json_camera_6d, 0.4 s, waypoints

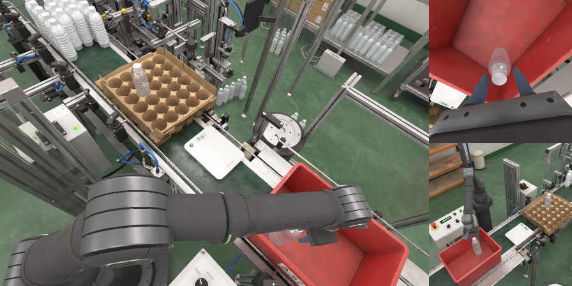R 241 240 632, -9 51 86, 15 86 -49, 55. Camera 846, 9 -51 -85
{"arm": {"position": [0.241, 0.240, 0.632], "rotation": [0.984, -0.084, 0.154, 0.150, 0.856, -0.494], "gripper": 0.055}}

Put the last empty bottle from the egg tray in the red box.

{"arm": {"position": [0.242, 0.230, 0.616], "rotation": [0.984, -0.084, 0.155, 0.150, 0.856, -0.494], "gripper": 0.055}}
